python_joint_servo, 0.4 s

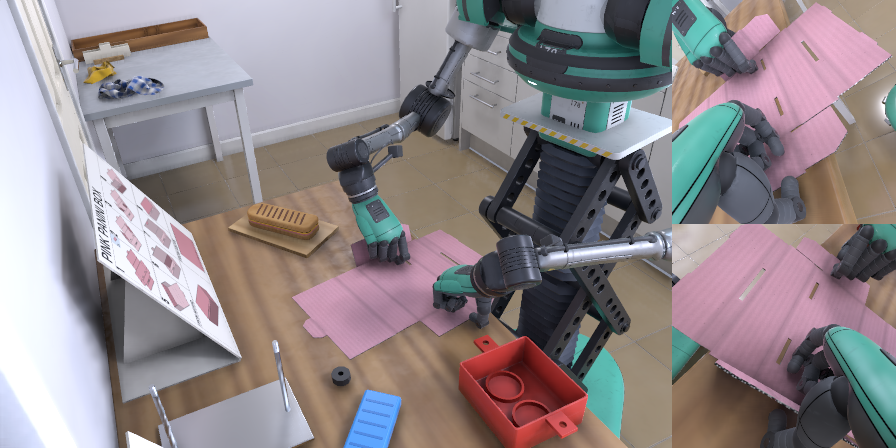R joints 23 15 -26 89 48 -94 -60, 413 -92 2, -8 -20 -98, -2 98 -20, 25, tips 16 18 106, 17 73 107, 6 43 74, -10 40 67, -21 39 60. L joints 24 37 -36 91 78 -72 -68, 415 130 -2, 0 -5 -100, 0 100 -5, 13, tips 18 -26 108, 18 -64 107, 6 -44 74, -10 -40 66, -21 -39 60. Torso joints 357. Base. Camera 960 659 690, -42 -72 -55, -83 55 -8
right.servo_j([0.404, 0.270, -0.460, 1.545, 0.843, -1.632, -1.054])
right.gripper.move(0.025)
right.move_thumb(0.016, 0.018, 0.106)
right.move_index(0.017, 0.073, 0.107)
right.move_middle(0.006, 0.043, 0.074)
right.move_ring(-0.010, 0.040, 0.067)
right.move_little(-0.021, 0.039, 0.060)
left.servo_j([0.415, 0.639, -0.626, 1.583, 1.363, -1.251, -1.184])
left.gripper.move(0.013)
left.move_thumb(0.018, -0.026, 0.108)
left.move_index(0.018, -0.064, 0.107)
left.move_middle(0.006, -0.044, 0.074)
left.move_ring(-0.010, -0.040, 0.066)
left.move_little(-0.021, -0.039, 0.060)
torso.move(0.357)
base.move(0.000, 0.000, 0.000)

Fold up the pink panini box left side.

right.servo_j([0.403, 0.269, -0.468, 1.534, 0.831, -1.624, -1.054])
right.gripper.move(0.030)
right.move_thumb(0.017, 0.018, 0.107)
right.move_index(0.014, 0.084, 0.110)
right.move_middle(0.006, 0.043, 0.075)
right.move_little(-0.021, 0.039, 0.059)
left.servo_j([0.380, 0.630, -0.568, 1.567, 1.481, -1.240, -1.264])
left.gripper.move(0.000)
left.move_thumb(0.017, -0.030, 0.105)
left.move_index(0.017, -0.066, 0.108)
